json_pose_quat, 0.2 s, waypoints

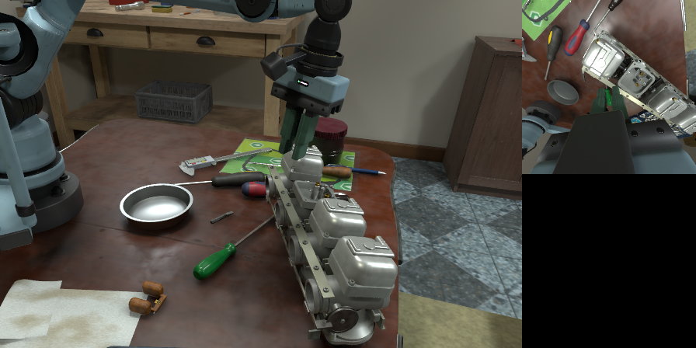R 365 -292 168, -15 10 -98, 40 -91 -15, 14. Camera 26 -741 424, 47 74 -48, 85 -52 3
{"arm": {"position": [0.365, -0.292, 0.168], "rotation": [0.063, -0.974, -0.208, 0.061], "gripper": 0.014}}

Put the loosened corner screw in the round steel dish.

{"arm": {"position": [0.363, -0.291, 0.149], "rotation": [0.062, -0.975, -0.207, 0.061]}}
